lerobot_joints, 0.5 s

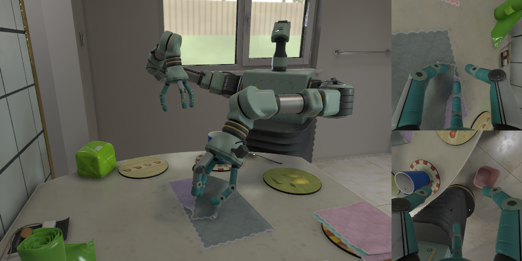R joints 120 60 -89 114 -101 115 -30, 410 -261 170, 10 23 -97, -63 -74 -23, 105, tips 0 -61 147, 53 30 146, -52 30 147. L joints 97 13 -94 56 -120 68 12, 768 56 64, 59 -18 -79, 75 -23 61, 38, tips 0 27 147, 23 -14 147, -23 -13 147. Torso joints 136. Camera 1248 338 393, -81 -51 -30, -53 85 -1
{"right_j1.pos": 119.9, "right_j2.pos": 60.2, "right_j3.pos": -89.3, "right_j4.pos": 114.0, "right_j5.pos": -100.8, "right_j6.pos": 114.7, "right_j7.pos": -29.7, "right_grip.pos": 74, "right_thumb_x.pos": 0.0, "right_thumb_y.pos": -60.9, "right_thumb_z.pos": 146.7, "right_index_x.pos": 52.7, "right_index_y.pos": 30.1, "right_index_z.pos": 146.4, "right_middle_x.pos": -52.2, "right_middle_y.pos": 30.3, "right_middle_z.pos": 146.8, "left_j1.pos": 96.9, "left_j2.pos": 12.6, "left_j3.pos": -94.0, "left_j4.pos": 55.5, "left_j5.pos": -120.0, "left_j6.pos": 67.8, "left_j7.pos": 12.0, "left_grip.pos": 27, "left_thumb_x.pos": 0.0, "left_thumb_y.pos": 27.0, "left_thumb_z.pos": 146.7, "left_index_x.pos": 23.3, "left_index_y.pos": -13.7, "left_index_z.pos": 146.6, "left_middle_x.pos": -22.8, "left_middle_y.pos": -13.4, "left_middle_z.pos": 146.7, "t1.pos": 135.7}

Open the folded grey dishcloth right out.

{"right_j1.pos": 119.9, "right_j2.pos": 60.2, "right_j3.pos": -89.3, "right_j4.pos": 114.0, "right_j5.pos": -100.7, "right_j6.pos": 114.7, "right_j7.pos": -29.7, "right_grip.pos": 74, "right_thumb_x.pos": 0.0, "right_thumb_y.pos": -60.8, "right_thumb_z.pos": 146.7, "right_index_x.pos": 52.8, "right_index_y.pos": 30.0, "right_index_z.pos": 146.1, "right_middle_x.pos": -53.1, "right_middle_y.pos": 31.0, "right_middle_z.pos": 146.7, "left_j1.pos": 95.7, "left_j2.pos": 12.3, "left_j3.pos": -94.1, "left_j4.pos": 54.9, "left_j5.pos": -120.5, "left_j6.pos": 66.6, "left_j7.pos": 12.5, "left_grip.pos": 26, "left_thumb_x.pos": 0.0, "left_thumb_y.pos": 26.9, "left_thumb_z.pos": 146.7, "left_index_x.pos": 23.4, "left_index_y.pos": -12.7, "left_index_z.pos": 146.6, "left_middle_x.pos": -22.5, "left_middle_y.pos": -13.6, "left_middle_z.pos": 146.8, "t1.pos": 135.7}
